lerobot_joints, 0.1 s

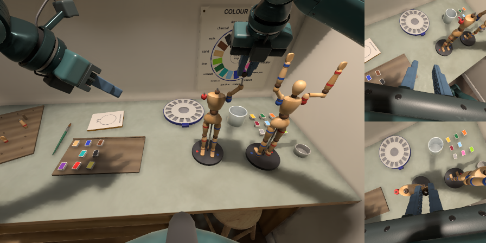R joints 101 37 -74 98 79 -101 65, 528 -168 363, 42 -5 -91, -12 -99 0, 14. L joints 77 56 -46 124 85 -85 24, 446 164 356, 49 -41 -77, -64 -77 0, 30. Torso joints 411. Base. Head 0 41. Camera 113 0 547, 75 0 -66, 0 -100 0
{"right_j1.pos": 101.0, "right_j2.pos": 37.1, "right_j3.pos": -73.9, "right_j4.pos": 98.1, "right_j5.pos": 78.5, "right_j6.pos": -101.4, "right_j7.pos": 64.6, "right_grip.pos": 12, "left_j1.pos": 76.5, "left_j2.pos": 56.2, "left_j3.pos": -45.9, "left_j4.pos": 124.1, "left_j5.pos": 84.9, "left_j6.pos": -85.4, "left_j7.pos": 24.3, "left_grip.pos": 27, "t1.pos": 411.1, "forward.pos": 0.0, "left.pos": 0.0, "turn_left.pos": 0.0, "pan.pos": -0.1, "tilt.pos": 41.2}

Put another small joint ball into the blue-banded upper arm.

{"right_j1.pos": 100.9, "right_j2.pos": 37.2, "right_j3.pos": -74.0, "right_j4.pos": 98.2, "right_j5.pos": 78.4, "right_j6.pos": -101.3, "right_j7.pos": 64.7, "right_grip.pos": 0, "left_j1.pos": 76.5, "left_j2.pos": 56.2, "left_j3.pos": -45.9, "left_j4.pos": 124.1, "left_j5.pos": 84.9, "left_j6.pos": -85.4, "left_j7.pos": 24.3, "left_grip.pos": 27, "t1.pos": 411.1, "forward.pos": 0.0, "left.pos": -0.1, "turn_left.pos": 0.0, "pan.pos": -0.1, "tilt.pos": 41.2}
